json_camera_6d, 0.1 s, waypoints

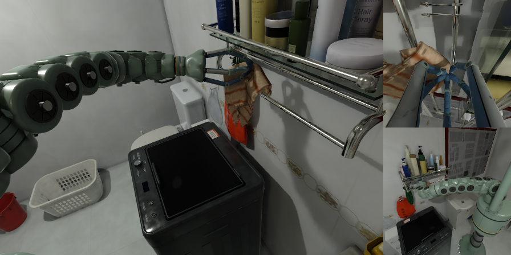R 177 -185 640, 100 2 -2, -2 -5 -100, 0, tips 0 -8 189, 12 -4 190, 4 5 187, -2 2 186, -6 -2 187. Camera 1612, -17 -79 -59
{"arm": {"position": [0.177, -0.185, 0.640], "rotation": [0.017, -0.999, 0.046, -0.017, -0.047, -0.999], "gripper": 0.000, "thumb": [0.000, -0.008, 0.189], "index": [0.012, -0.004, 0.190], "middle": [0.004, 0.005, 0.187], "ring": [-0.002, 0.002, 0.186], "little": [-0.006, -0.002, 0.187]}}

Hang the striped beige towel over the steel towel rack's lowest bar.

{"arm": {"position": [0.177, -0.185, 0.641], "rotation": [0.018, -0.999, 0.047, -0.020, -0.047, -0.999], "gripper": 0.042, "thumb": [0.000, 0.020, 0.173], "index": [-0.031, 0.010, 0.164], "middle": [-0.018, -0.025, 0.166], "ring": [0.018, -0.025, 0.166], "little": [0.030, 0.009, 0.166]}}
